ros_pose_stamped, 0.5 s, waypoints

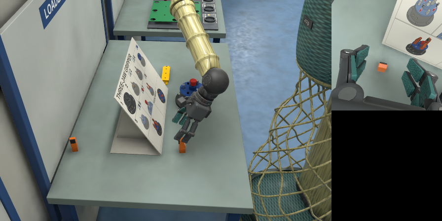R 638 96 109, 46 -5 -88, -9 -100 0, 80. Base. Camera 821 990 944, -11 -77 -63, -99 15 0
pose: {position: {x: 0.6383, y: 0.0957, z: 0.1087}, orientation: {x: 0.970, y: -0.043, z: 0.240, w: 0.013}}
gripper: {position: 0.0802}
base: {forward: 0.0000, left: 0.0000, turn_left: 0.000}

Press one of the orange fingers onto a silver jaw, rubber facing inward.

pose: {position: {x: 0.6383, y: 0.0986, z: 0.0919}, orientation: {x: 0.970, y: -0.030, z: 0.240, w: 0.009}}
gripper: {position: 0.0392}
base: {forward: 0.0000, left: 0.0000, turn_left: 0.001}
